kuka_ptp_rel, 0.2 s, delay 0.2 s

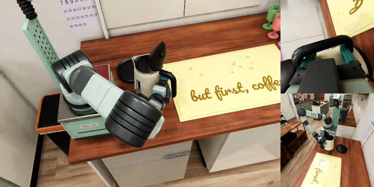R joints 60 66 30 141 91 45 -115, 339 29 1063, 50 83 -26, -9 -25 -96, 81. Camera 210 -571 1819, 0 60 -80, 99 -13 -9

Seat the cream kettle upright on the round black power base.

PTP_REL {A1 -6.31, A2 0.89, A3 2.02, A4 -1.64, A5 -1.54, A6 -1.99, A7 2.57}
GRIP(87.9)
